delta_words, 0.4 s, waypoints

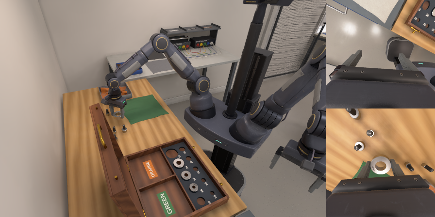R -253 702 872, -1 100 0, -93 0 35, 57. L 438 548 370, 0 100 0, -70 0 71, 110. Base. Camera 772, 1 60 80, 100 -2 0

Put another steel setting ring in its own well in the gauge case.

R right 58 up 28 near 45 tipaway 0 close 9 L right 0 B500500500
